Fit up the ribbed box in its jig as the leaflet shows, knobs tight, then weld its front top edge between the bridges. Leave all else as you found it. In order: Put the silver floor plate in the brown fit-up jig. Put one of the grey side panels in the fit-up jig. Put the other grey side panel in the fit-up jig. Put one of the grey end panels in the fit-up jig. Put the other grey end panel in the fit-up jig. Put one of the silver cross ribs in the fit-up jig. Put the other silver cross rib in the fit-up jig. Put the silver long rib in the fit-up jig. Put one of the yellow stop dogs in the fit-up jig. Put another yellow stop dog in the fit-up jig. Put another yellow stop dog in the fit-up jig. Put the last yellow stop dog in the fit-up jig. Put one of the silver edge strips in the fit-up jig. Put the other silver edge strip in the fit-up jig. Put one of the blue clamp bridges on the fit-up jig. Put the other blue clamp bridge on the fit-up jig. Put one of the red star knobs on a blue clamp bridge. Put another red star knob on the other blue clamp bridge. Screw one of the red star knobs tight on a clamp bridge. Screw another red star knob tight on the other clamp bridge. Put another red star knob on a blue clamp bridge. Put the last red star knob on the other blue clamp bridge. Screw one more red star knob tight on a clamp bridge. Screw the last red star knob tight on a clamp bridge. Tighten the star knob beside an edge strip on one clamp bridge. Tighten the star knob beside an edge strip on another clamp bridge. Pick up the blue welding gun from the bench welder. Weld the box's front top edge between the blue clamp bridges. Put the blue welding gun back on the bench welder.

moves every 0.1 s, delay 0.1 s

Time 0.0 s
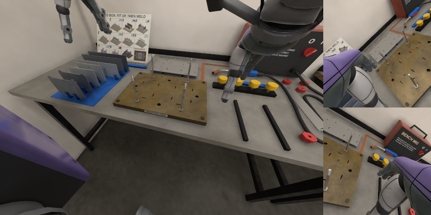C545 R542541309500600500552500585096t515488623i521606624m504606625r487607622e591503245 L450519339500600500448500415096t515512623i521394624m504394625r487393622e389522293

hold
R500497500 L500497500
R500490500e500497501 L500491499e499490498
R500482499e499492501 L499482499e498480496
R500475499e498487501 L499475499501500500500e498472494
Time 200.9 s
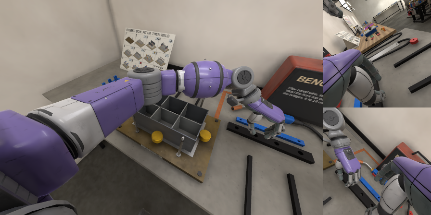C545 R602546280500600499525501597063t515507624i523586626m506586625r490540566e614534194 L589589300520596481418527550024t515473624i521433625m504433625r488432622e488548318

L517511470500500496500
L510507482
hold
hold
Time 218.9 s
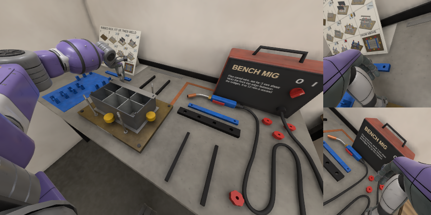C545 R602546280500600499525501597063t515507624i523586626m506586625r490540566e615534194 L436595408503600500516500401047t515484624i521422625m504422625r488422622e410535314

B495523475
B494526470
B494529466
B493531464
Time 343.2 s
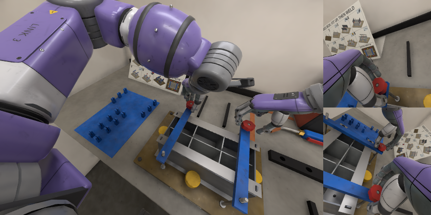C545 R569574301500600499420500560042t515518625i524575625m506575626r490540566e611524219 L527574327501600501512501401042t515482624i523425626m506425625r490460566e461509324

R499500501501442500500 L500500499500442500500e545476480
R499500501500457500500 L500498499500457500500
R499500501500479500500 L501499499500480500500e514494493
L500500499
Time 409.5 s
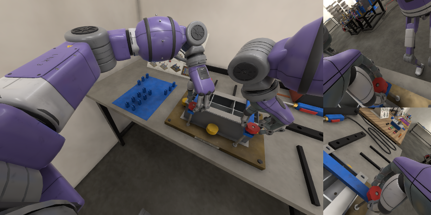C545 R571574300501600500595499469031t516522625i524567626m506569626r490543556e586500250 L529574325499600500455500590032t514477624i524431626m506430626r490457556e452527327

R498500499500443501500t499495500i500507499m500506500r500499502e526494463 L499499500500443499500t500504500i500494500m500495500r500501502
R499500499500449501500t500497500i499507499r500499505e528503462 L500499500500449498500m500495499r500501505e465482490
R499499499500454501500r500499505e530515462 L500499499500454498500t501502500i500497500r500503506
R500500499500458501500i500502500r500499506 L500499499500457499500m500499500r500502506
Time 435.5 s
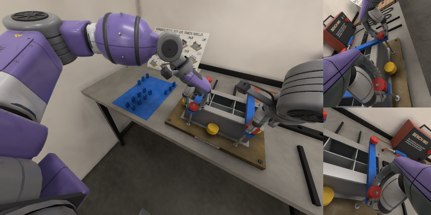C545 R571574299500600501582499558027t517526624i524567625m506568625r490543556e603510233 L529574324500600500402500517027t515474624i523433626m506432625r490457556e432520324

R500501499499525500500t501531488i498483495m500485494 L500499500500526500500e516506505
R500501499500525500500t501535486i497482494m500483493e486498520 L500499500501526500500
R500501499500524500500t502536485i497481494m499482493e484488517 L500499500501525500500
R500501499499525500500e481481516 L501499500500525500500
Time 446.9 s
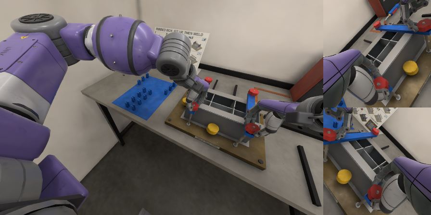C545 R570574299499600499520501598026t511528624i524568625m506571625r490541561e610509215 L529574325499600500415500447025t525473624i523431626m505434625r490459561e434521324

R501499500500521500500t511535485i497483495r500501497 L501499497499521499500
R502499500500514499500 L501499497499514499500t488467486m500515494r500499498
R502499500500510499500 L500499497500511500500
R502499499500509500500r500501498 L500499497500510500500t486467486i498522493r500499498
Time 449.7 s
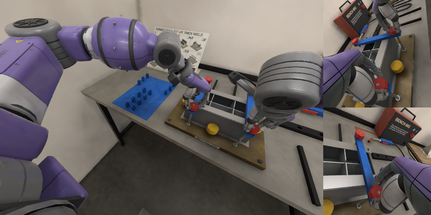C545 R570574300500600502593500535025t513528623i524566625m507572625r489543556e597504240 L529574325500600501401500488025t522473624i526433626m506434625r490457556e430523323

R500500499500501500500t514535484
Rt512527490i497488496m498485495 Lt492473490i497514496m501512495
Rt504509498i499496499m499495499 Lt495491498i499505499m500504499
R500499500t500499500i500501500m500501500 L500499500t500501500i500499500m500499500
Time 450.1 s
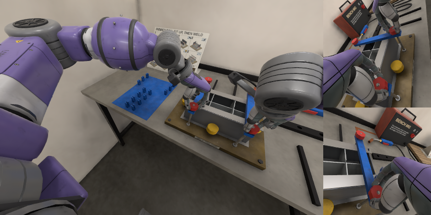C545 R570574300500600502593499536026t513528624i524567625m507572625r489543556e598504239 L529574325500600501401500488025t522473624i525433626m506434625r490457556e430523323

Rt500499500i500501500 Lt499501500m500499500
Rt501499500i500502500m500502500 Lt498502500i500498500m500498500
Rt501499500i500502500m500502500 Lt498502500i500498500m500498500
Rt501494500i500506500m500505500r500499501 Lt498505500i500494500m500495500r500501502
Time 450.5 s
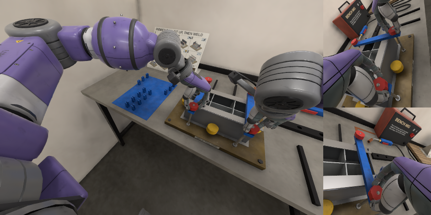C545 R570574300500600502594500535031t512525624i525569625m507574625r489543556e597504240 L529574325500600501401500489030t522476624i526430626m505431625r490457556e430523323

Rt502489500i499510500m500508500r500499505 Lt495510500i499491500m500490500r500501505
Rt502491500i499507500m500505500r501497507 Lt495507500i499493499m501492500r500502506
Rm499501500r501498507 Lt495504500i498497499r500502506
Rt501499500m499497500r500499505 Lr500501505
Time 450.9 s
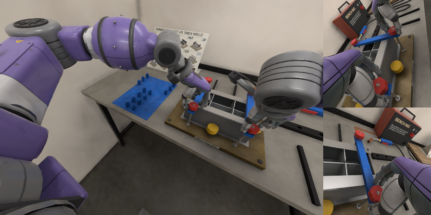C545 R570574300500600502594500535048t514516624i524578625m507581625r490541562e597504240 L529574325500600500401500489047t518484624i525422626m506422626r490459561e430523323

Rr500500503
Rm500498500 Lr500500502
Rr500500501
R500499500 L500499500
R500494500 L500494500
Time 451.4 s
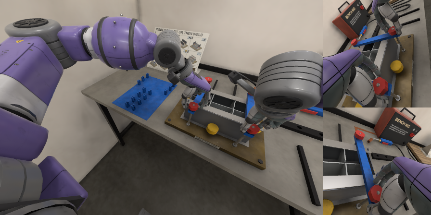C545 R570574300500600502594500535047t515516624i524578625m506578625r490540566e597504240 L529574325500600500401500489047t516485624i524422625m506422626r490460566e430523323

R500489500500499500500 L500489500500499500500
R500484499500495500500 L500483500500495500500
R500483499500491500500 L500481499500491500500
R500485500500486500500 L501481499500486500500
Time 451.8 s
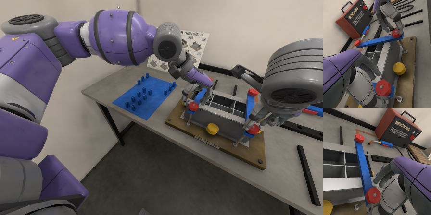C545 R570569300500600502592500539047t515516624i524578625m506578625r490540566e598502238 L529569325500600500401500485047t516485624i524422625m506422626r490460566e430521323

R501488500500483500500e507495483 L501484500500483500500
R501490500500481500500e508496481 L500485501500482500500
R500489500500480500500 L500485500500481500500
R500489500500481500500 L500485500500481500500
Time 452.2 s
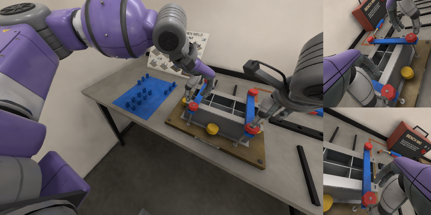C545 R570564300499600501580500560047t515516624i524578625m506578625r490540566e601500231 L529562325500600500408500462047t516485624i524422625m506422626r490460566e431517323

R500490500500482500500 L501485500500482500500e508485499
R500490500500481500500 L501487501500481500500e510485499
R500490500500481500500 L501490501500481501500e512487500
R500490500500481500500 L501495503500481501500e515489500
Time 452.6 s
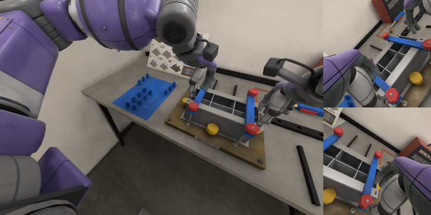C545 R570560300500600501561499580047t515516624i524578625m506578625r490540566e604501224 L529556325500600500421500438047t516485624i524422625m506422626r490460566e434511322

R500490500500481500500 L503499505500481500500
R501491501500481500500 L503505507500481500500
R501493501500481500500 L504508508500482500500
R502496502500481500500 L505511509500482500500
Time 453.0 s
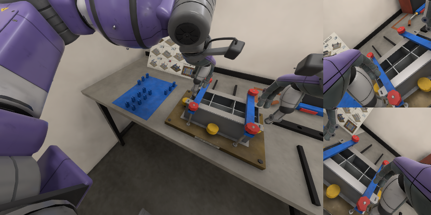C545 R570556300500600501537499593047t515516624i524578625m506578625r490540566e607503217 L530556327500600500441500419047t516485624i524422625m506422626r490460566e440508323

R502499503500481500500e504506491 L505512509500481500500
R503503504500482501500 L505511509501481501500
R503505505500481500500 L504511508500482501500
R504507505500481500500 L504510507500485500500
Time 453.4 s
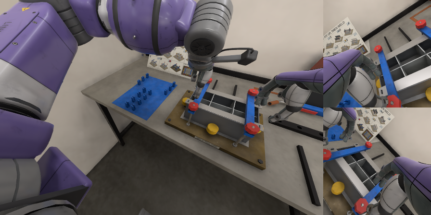C545 R571556302499600500511500599047t515516624i524578625m506578625r490540566e609506213 L532561331500600500465500407047t516485624i524422625m506422626r490460566e448508324

R504507506500481500500 L503508506500488500500e513498500
R504508506500481500500 L501504504500493500500
R504508505500481500500
R504508505500481500500 L500500500
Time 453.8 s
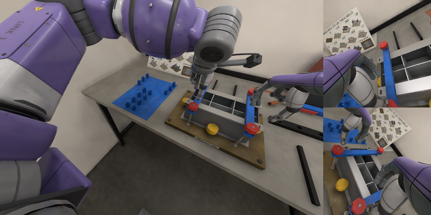C545 R572559304500600500483500599047t515516624i524578625m506578625r490540566e610510213 L533564333500600500478499402047t516485624i524422625m506422626r490460566e454508324

R503508506500481500500
R503508506500481500500
R504509505500481500500e500509508
R503507504500484500500e499505508
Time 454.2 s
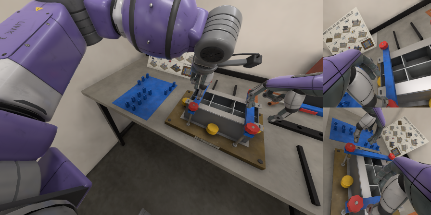C545 R574562306499600500457500590047t515516624i524578625m506578625r490540566e611515215 L533564333500600500478500402047t516485624i524422625m506422626r490460566e454508324

R502505503500488500500
R501502502500493500500
hold
hold
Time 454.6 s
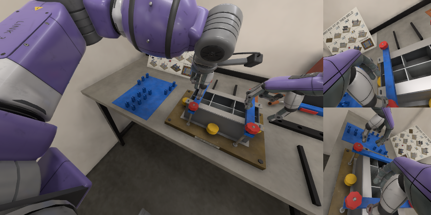C545 R574564307499600500444500583047t515516624i524578625m506578625r490540566e611517218 L533563333500600500478500402047t516485624i524422625m506422626r490460566e454508324

hold
B504500500
B514499501
B529499501
R502502503500500500500 B545498501
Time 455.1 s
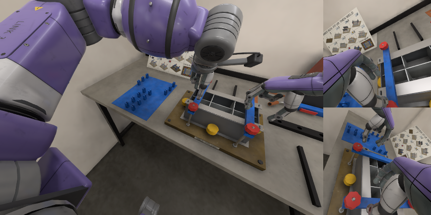C545 R575563307500600500444500583047t515516624i524578625m506578625r490540566e611517219 L533563333500600500478500402047t516485624i524422625m506422626r490460566e454508325

R503503504 B556498501
B561497502
B561497502
B556498502
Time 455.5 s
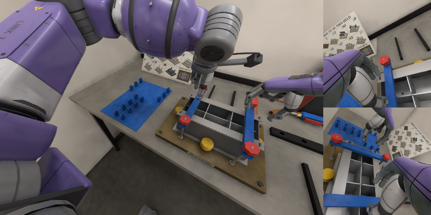C545 R575564307500600500444500583047t515516624i524578625m506578625r490540566e611517218 L533563333500600500478500402047t516485624i524422625m506422626r490460566e454508324

B548498502
B536499501
B519499500
hold
